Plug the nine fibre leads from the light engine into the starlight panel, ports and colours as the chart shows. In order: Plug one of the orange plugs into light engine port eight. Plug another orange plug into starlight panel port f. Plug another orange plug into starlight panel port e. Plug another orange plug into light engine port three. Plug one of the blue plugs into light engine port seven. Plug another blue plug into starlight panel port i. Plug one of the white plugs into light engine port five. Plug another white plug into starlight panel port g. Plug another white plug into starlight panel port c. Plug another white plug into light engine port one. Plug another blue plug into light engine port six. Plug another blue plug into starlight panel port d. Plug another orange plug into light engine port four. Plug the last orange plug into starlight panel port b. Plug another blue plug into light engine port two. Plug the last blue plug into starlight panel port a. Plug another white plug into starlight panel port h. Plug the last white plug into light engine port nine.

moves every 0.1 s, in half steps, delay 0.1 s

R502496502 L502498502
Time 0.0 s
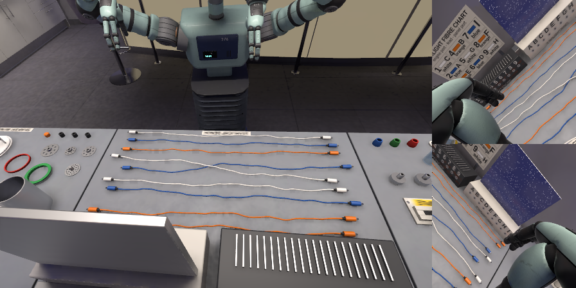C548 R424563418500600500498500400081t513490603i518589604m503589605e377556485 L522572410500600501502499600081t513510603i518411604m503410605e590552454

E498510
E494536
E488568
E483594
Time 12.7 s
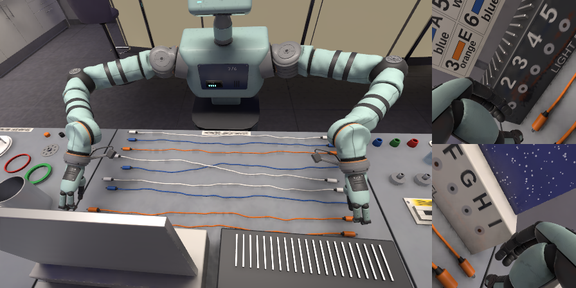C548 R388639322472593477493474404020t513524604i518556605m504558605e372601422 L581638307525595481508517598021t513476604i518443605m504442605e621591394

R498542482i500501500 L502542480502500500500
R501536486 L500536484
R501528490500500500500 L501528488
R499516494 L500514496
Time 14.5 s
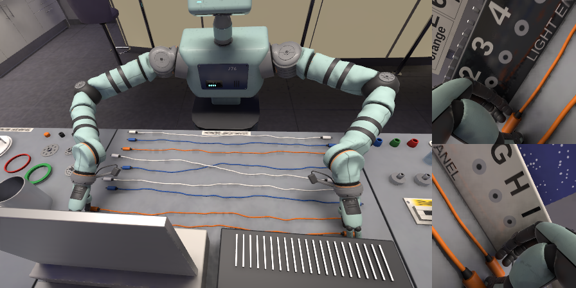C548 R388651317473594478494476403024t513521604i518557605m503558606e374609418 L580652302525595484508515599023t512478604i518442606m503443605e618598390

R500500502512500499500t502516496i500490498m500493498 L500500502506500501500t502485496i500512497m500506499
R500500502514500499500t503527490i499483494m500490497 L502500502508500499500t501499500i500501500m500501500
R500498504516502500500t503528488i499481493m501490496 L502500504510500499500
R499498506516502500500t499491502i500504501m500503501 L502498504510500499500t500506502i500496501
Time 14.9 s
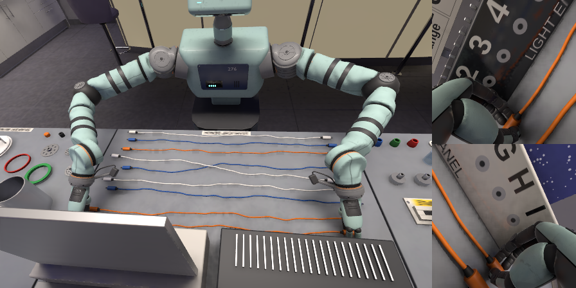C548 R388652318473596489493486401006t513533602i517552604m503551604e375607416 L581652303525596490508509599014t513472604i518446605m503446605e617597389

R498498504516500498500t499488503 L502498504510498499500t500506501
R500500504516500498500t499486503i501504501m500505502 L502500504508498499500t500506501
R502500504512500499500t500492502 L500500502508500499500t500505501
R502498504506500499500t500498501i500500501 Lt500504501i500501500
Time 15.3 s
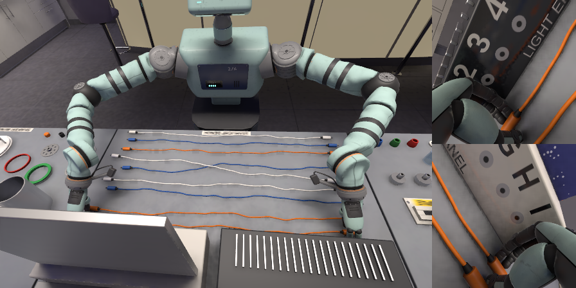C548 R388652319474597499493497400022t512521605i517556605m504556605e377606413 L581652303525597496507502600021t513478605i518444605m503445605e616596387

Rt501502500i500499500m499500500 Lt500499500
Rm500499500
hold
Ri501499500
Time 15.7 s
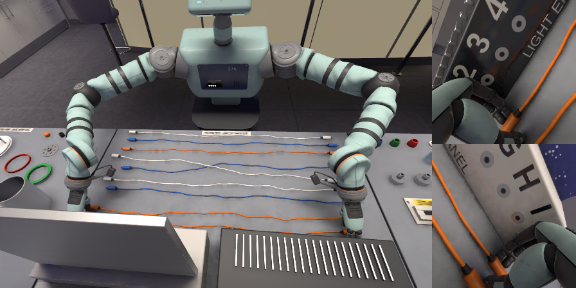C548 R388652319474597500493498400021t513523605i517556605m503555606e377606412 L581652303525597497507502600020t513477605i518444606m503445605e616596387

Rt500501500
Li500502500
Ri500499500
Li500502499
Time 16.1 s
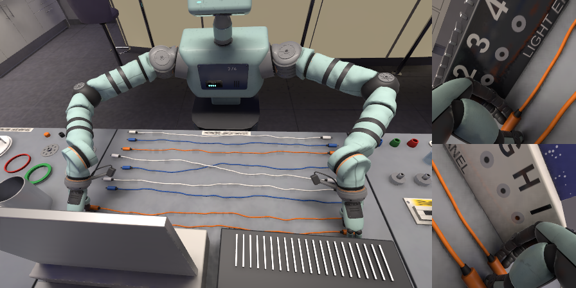C548 R388652319474597500493498400019t513523605i518556606m504555606e377606412 L581652303525597497507502600020t513477605i518444606m503445605e616596387

hold
Rt500502500i500497500m500498500 Lt500498500i500504499m500501500
Rt500506500i500494500m500494500 Lt500494500i500504500m500505500
L502498502
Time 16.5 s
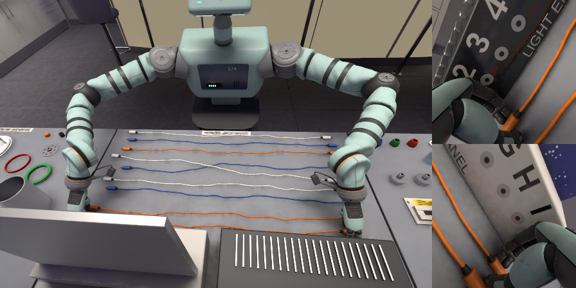C548 R388652319474597500493498400016t513525605i518554606m504553606e377606412 L581652303525597497507501600017t512476605i518447605m503446605e616596387

Rt500506500i500493500m500494500 Lt500494500i500503501m500505500
Rt500502500i500493500 Lt500494500i500504501m500505500
Rt501512496i500491497m500496498 Lt500496499i500501500m500501500
Rt503527487i499482491m500492495 L500500502t502481492i499511495m500506497
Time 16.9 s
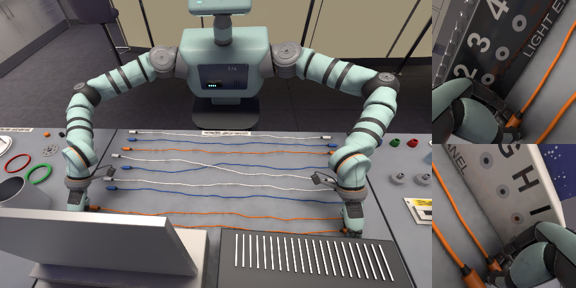C548 R388652319474597500493498400010t513528605i518550607m504549606e377606412 L581652303525597497507501600010t513472606i518449606m503450606e616596387

Rt505538477i498475485m500487492 Lt504468483i499520490m501510494
Rt505538477i498474486 Lt506462476i499525486m501514492
Rm501487493 Lt506464478
Ri498474486 Lt505464478i500525487m500514493
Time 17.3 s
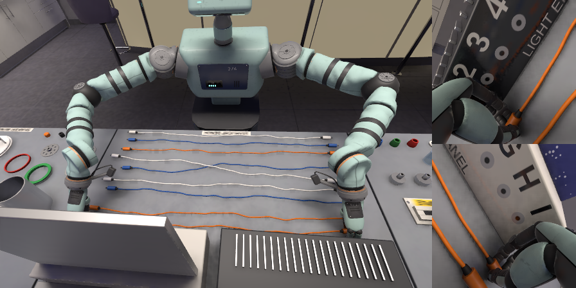C548 R388652319474597500493498400006t513530604i518550606m501548605e377606412 L581652303525597497507501600007t513469604i517450605m505451605e616596387

R500498502i498473485
R498492504 L498492504e498492498
R499480506 L499482508
R501470514t504533482i499475487m504489495 L499472514t505468482i499523489m501512494
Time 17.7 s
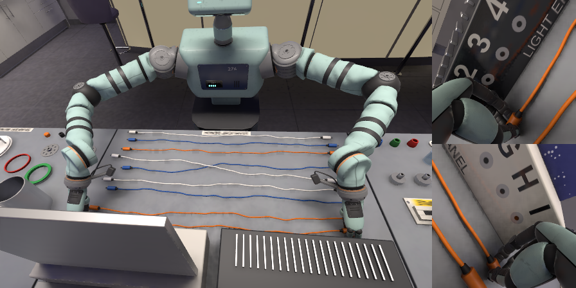C548 R388650319474597500493498400006t513531604i518550606m500548604e376605413 L581651304525597497507501600006t513469604i518450605m503451605e616595388

R506466521500500500500t502527487i499479490m504491496 L496464521t503474487i499518491m501510495
R511468527 L491466527
R513474529m501491496 L491474529
R508484521 L492484521
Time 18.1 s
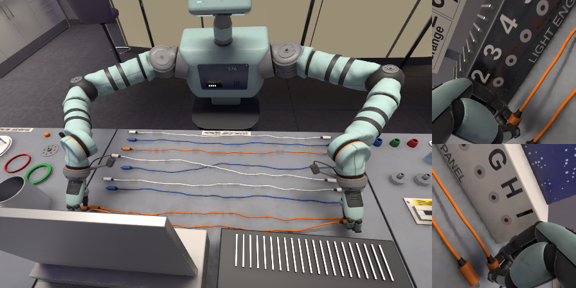C548 R390644324474597500493498400006t513530604i517550606m504548605e374601417 L579644309525597497507502600007t513469604i516449605m504451605e618591390

hold
hold
hold
hold
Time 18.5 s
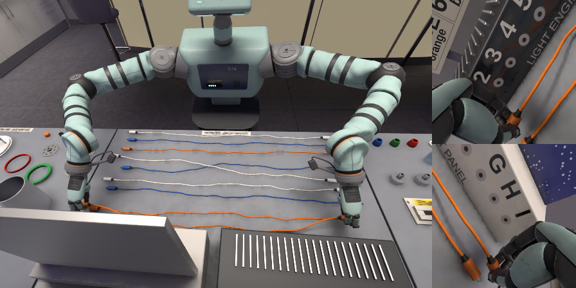C548 R390644325474597500493499400006t512530604i516550606m503548605e374601417 L579644309525597497507501600007t513469604i516449605m504451605e618591391

hold
R507492505500494500500 L495492507500506500500
R511490507500488500500 L489490509500512500500
R511488509500486500500 L485488512500514500500
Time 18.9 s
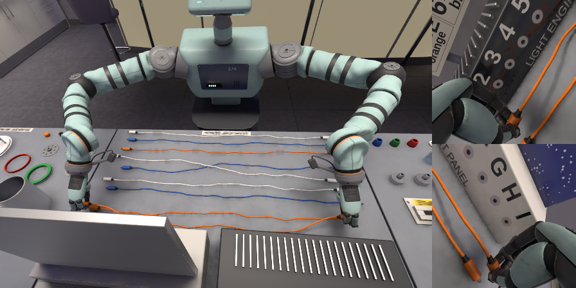C548 R391643326474597499498499400006t512530604i516550606m503548605e373600418 L578643310525597496512501599007t513469604i516449605m504451605e619590391

R509488509500486500500 L483488514500514500500
R511488509500486500500 L483488514500516500500
R515488509500484500500 L483488514500518500500
R515488509500482500500 L481488514500518500500
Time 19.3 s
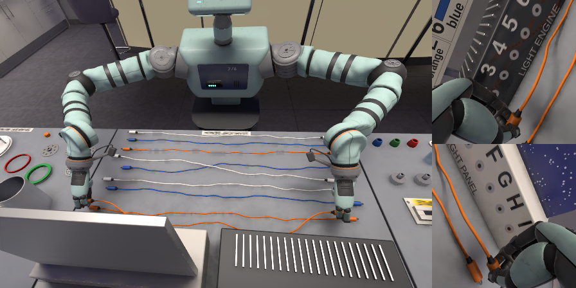C548 R394641327474596496509499400006t512530604i516550606m503548605e373599420 L574641313525597493524501597007t513469604i516449605m504451605e620589393

R513488509500480500500 L479488512500520500500
R513488509500480500500 L477488512500522500500t502474488i501519492
R515488509500480500500 L475490513500522502500
R517488506500478500500 L475490513500522500500
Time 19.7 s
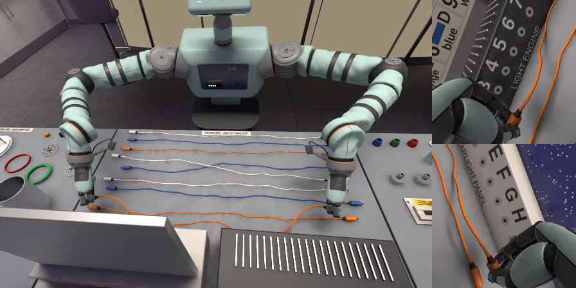C548 R397639329474596492525499403006t512530604i516550606m503548605e372597422 L568639315523597489539501592007t513470604i515450605m504451605e620589394

R519490506500478498500e500494500 L475488513500522500500
R519490506502478500500 L471488511500524500500
R519488506500476500500 L469488511500524500500
R521490504500476500500 L469490511500524502500
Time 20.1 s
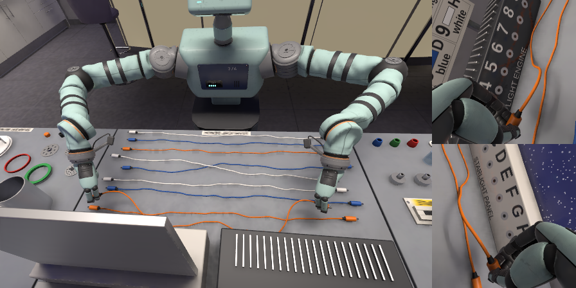C548 R401637329476596488541499409006t512530604i516550606m503548605e371596423 L562637317521596485555501583007t513470604i515450605m504451605e620588393

R521492504500476500500 L469492509500526500500
R521492504500474500500 L469494509500526500500t501473487m500508496
R521494504500474500500 L469494507500526500500
R521494504500474498500 L467496507500526500500
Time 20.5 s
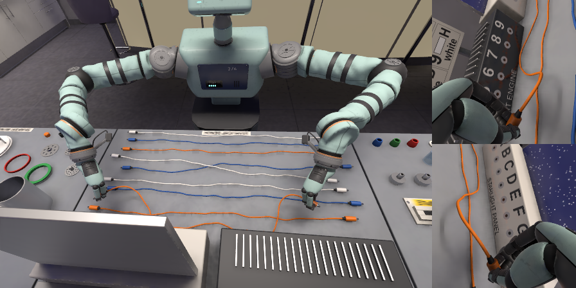C548 R406636330479596484558499419006t512530604i516550606m503548605e372597422 L555636318518596481571501571007t512470604i515450605m503451605e619589392

R520496502502474498500 L464496506500526500500
R520496502500474500500 L462496504500528500500
R522496502500474500500 L464496504500528502500
R522498500500474500500 L464498504500526502500
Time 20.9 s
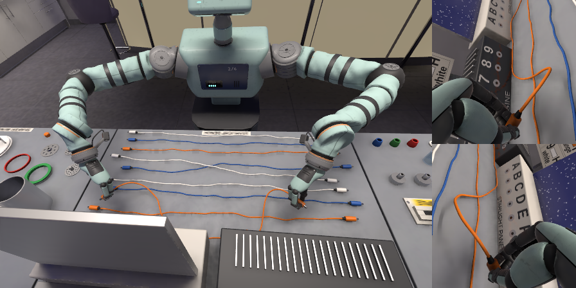C548 R410636330483597480574499432006t512530604i516550606m503548605e373599420 L546636319513596477584501554007t512470604i515450605m503451605e616591388

R524500498500474500500 L464500504500528500500
R524500496500472500500 L464502502500528500500e475508474
R523500494500472500500 L462502498500528500500t502472486i502521490m501509496
R521502494500474500500 L462502498500528500500t502473487i502519491m501508496
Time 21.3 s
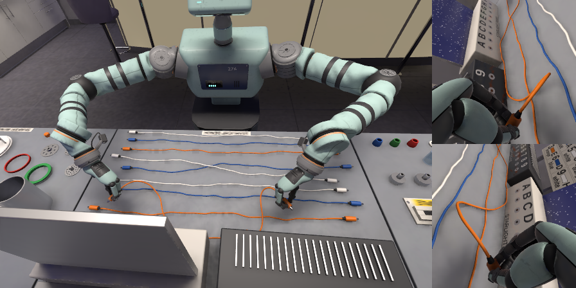C548 R416637328487597477586499450006t512530604i516550606m503548605e375602416 L538637318509597475594500535007t511470604i515450605m503451605e612593383

R521502494500474500500 L462502500500526500500t503470485i501521490m501510496
R521502492500476500500 L464502500500524500500t504467482i500523489m501511495
R521504488500478500500t504529485i500478489 L466502499500524500500t505464478i499524487m501513493
R519504488500478500500 L468504497498522500500i497522488m501515492
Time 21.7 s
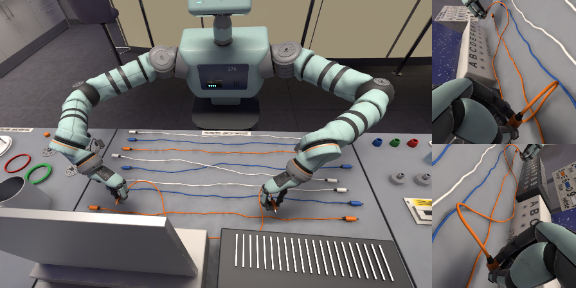C548 R420638325492597475594499467006t512530604i517550605m503548605e378606410 L529638318504597475599500516006t509470604i518451605m503450606e606596378

R517504488500480500500t505532482i500476487m501490495 L469504495498520500500t507464479
R515504488500484502500t506535479i499474486m501488494 L472504497500518500500
R513502489498486502500t507536478i498473485 L474502497500516500500
R513502489498486500500m500487493 L476502496500514500500t509467482i497520490
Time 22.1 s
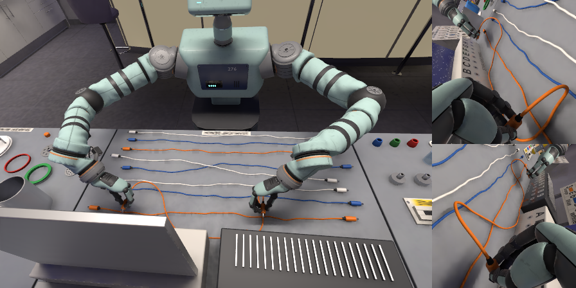C548 R424640322495597474598500480005t511531604i518549605m505549606e382608405 L522639316500597474600500501006t508469604i519452605m503449606e600599374

R513502489500488500500 L477504494500512500500t509466481i497520489
R509504485500490500500 L479506488498510500500t510465479i497522488
R508504481500492500500 L480506482498508500500t508468482i498520490m501515493
R508506479500494500500t507524484i498483490m500490495 L484504480500508500500t509464479i498522488m501516492
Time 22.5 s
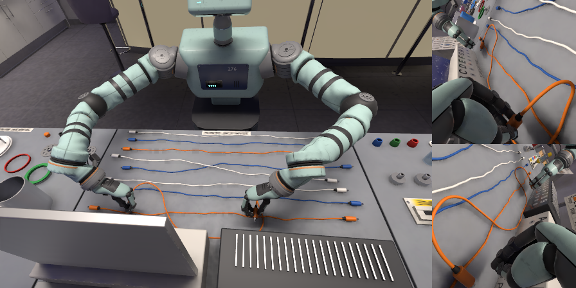C548 R426641318497597474599500489000t511542600i518539601m504544603e386609399 L517641313498597474600500493006t510469604i518451605m502450606e594602371

R508506479500494500500t507524484 L488504481500506500500i498523488m502515492
R499494510500502500500t502494505i500505504m501499502 L505494510498498500500t507476484i499518490m502508496
Ri500506505m502500503
hold
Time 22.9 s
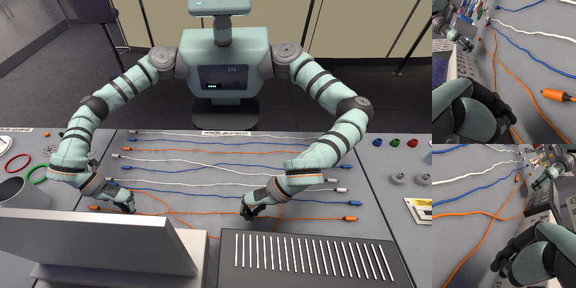C548 R426641318498597475599500489000t511546600i518541604m503542604e387609399 L517641312498596473600500492000t512455599i518459602m504457603e593602370

Rt503502499i499494497m501496498 Lt506478485m501509496
Rt504517490i498484491m501491495
Rt507527480i497477485m501487492 L500500500i498517490m500509495
Rt506526481 Lt504480487i498514492m498508496
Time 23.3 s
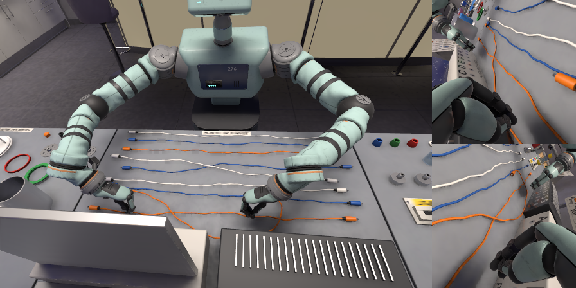C548 R426642318498597475599499489000t511548600i518538603m503540604e387609399 L517642312498596474600500492000t513456600i518459602m505458603e593602370

R502494504i498481488m502488493 Lt503487493i499506498m499509494
Rt506523483i498483489 Lt501512505i498483505m502510484
Lt501535508i499464505m503508471
Lt500549505i496457501m503503465
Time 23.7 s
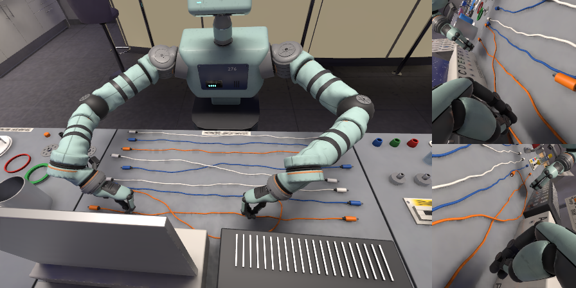C548 R426641318498597475599500489000t511549599i517536602m503539604e387609399 L517641313498596474600500492000t514461602i518445607m505466590e593602370

Lt497547502i496470499m501499475
Lt500530497i496482496m500498488
Lt501516497m500499496
Lm500499497
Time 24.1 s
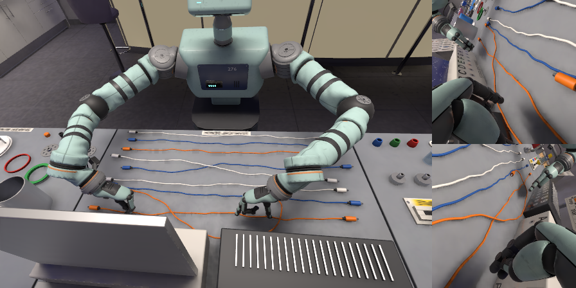C548 R426641318498597475599499489000t511550599i517536602m503539604e387609399 L517642312498596474600500492055t512507604i513414605m505465564e593602370

hold
hold
Rt505516489i499487492m502489493
Rt504506497i500502501m502488487
Rt500481506i499525506m503489477
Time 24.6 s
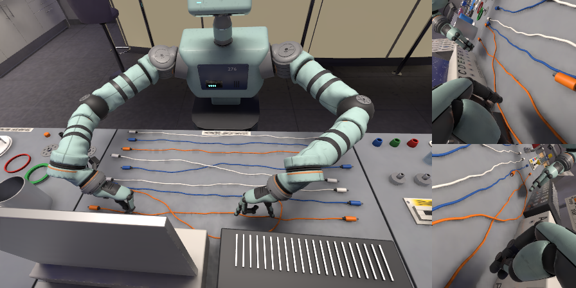C548 R426641318498597475599500489000t511549599i517537603m503538603e387609399 L517642312498596474600500492060t513511603i513413605m505464563e593602370

Rt498453507i498544504m503494465
Rt497445505i497542502m501502466
Rt500447504m501503473
Rt500469497i497517496
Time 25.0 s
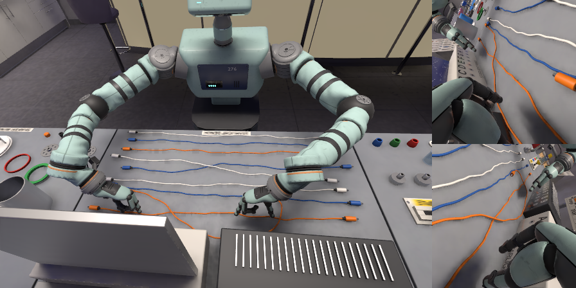C548 R426641318498597475599499489041t510503606i515580607m506535565e387609399 L517642312498596474600500492060t513511603i513413605m505464563e593602370

Rt503486497m500502498
hold
Rt500496499i499503499m499501499
hold
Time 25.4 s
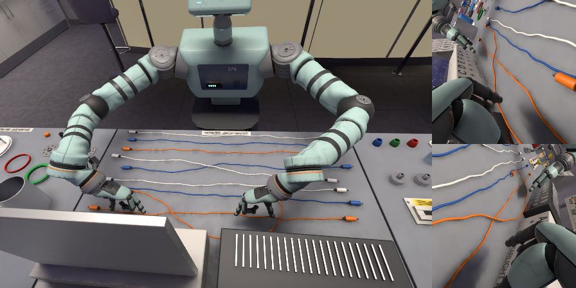C548 R426641318498597475599500489060t513490603i513588604m505537563e387609399 L517642312498596474600500492060t513511603i513413605m505464563e593602370

hold
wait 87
L503496506500508500500t500492501i500505501
L503494508500516502500t500488498i500510496
L501494510498520502500t500485492i500512491
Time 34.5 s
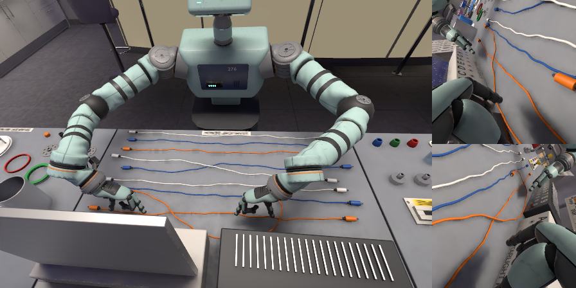C548 R426641318498597475599500489061t513489603i513589604m505537562e387609399 L517641313497596474599500488055t513507604i513416606m505464563e593603370

L503496512496522502500t500487488i500509489
L503496514496524502500t500490488i500508488
L504494516498526502500t501489493i501510494
L504494516498530502500t501490496i501510496
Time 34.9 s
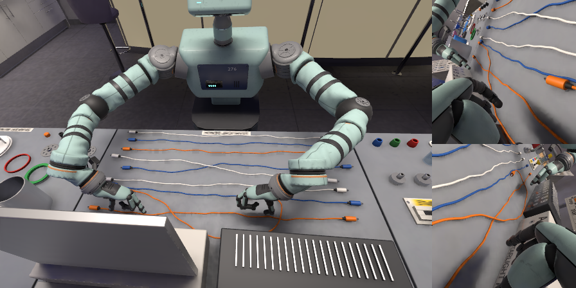C548 R426641318498597475599499489061t513489603i513589604m505537562e387609399 L517641315490596473595501470031t513491593i513430594m505464563e593605370

L504496516496532502500t500493500i500504500
L502498516496532504500t500494499i501506498m500500499
L502496516498532504500t500502500i500502500m499500500
L504496518496534502500t500500499i500503500
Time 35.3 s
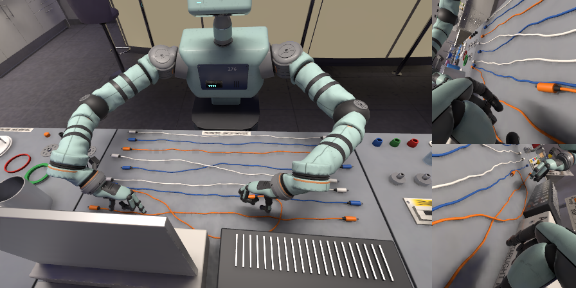C548 R426641318498597475599500489061t513489603i513589604m505537562e387609399 L517641318481595474585503448018t513482591i514439591m505464562e591607370

L504498518496534502500t501500500
L504498520496534502500t500497500i500501500
L504498520496536502500t500493498i501509497m501500499
L502502520496534502500t500499500i500501500m501500500
